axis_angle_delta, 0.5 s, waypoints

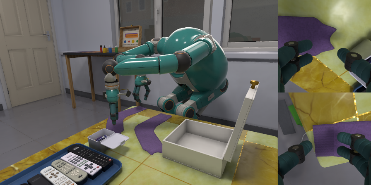R 452 52 73, -1 0 -100, 98 19 -1, 36, tips 0 -27 145, 12 26 147, -12 26 147. L 709 247 76, 1 -1 -100, 38 93 -1, 36, tips 0 27 145, 12 -25 146, -12 -25 146. Base. Camera 965 977 413, -45 -85 -27, -88 48 -3

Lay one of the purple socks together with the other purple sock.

right position: -0.4 -1.3 -6.1; rotation: 0.15 -0.99 0.01 3.4; gripper: 3.6; thumb: 0.0 -0.1 0.0; index: 0.0 0.0 0.1; middle: 0.0 0.0 0.1
left position: 0.4 0.0 -6.4; rotation: -0.89 0.39 -0.23 3.3; gripper: 3.6; thumb: 0.0 0.0 -0.1; index: 0.0 0.0 0.0; middle: 0.0 0.0 0.0
base: 0.0 0.0 0.0
